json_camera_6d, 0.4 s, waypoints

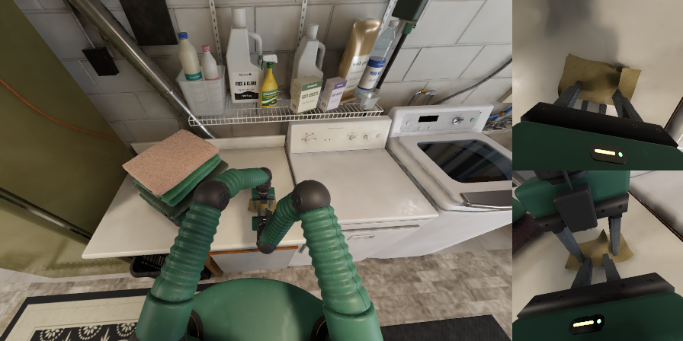R 36 211 895, -1 -24 97, 100 -3 0, 25. L 36 193 924, 2 66 75, 100 -3 0, 70. Base. Head 2 49. Camera 838, -2 -66 -75
{"right": {"position": [0.036, 0.211, 0.895], "rotation": [-0.028, -0.969, -0.244, 1.000, -0.030, 0.003], "gripper": 0.025}, "left": {"position": [0.036, 0.193, 0.924], "rotation": [-0.023, -0.753, 0.658, 1.000, -0.030, 0.001], "gripper": 0.070}, "base": [0.000, 0.000, 0.000], "head": [0.034, 0.854]}

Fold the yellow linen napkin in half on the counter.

{"right": {"position": [0.036, 0.209, 0.893], "rotation": [-0.028, -0.970, -0.242, 1.000, -0.030, 0.003], "gripper": 0.042}, "left": {"position": [0.034, 0.196, 0.927], "rotation": [-0.023, -0.752, 0.659, 1.000, -0.029, 0.003], "gripper": 0.108}, "base": [0.000, 0.000, 0.000], "head": [0.034, 0.854]}
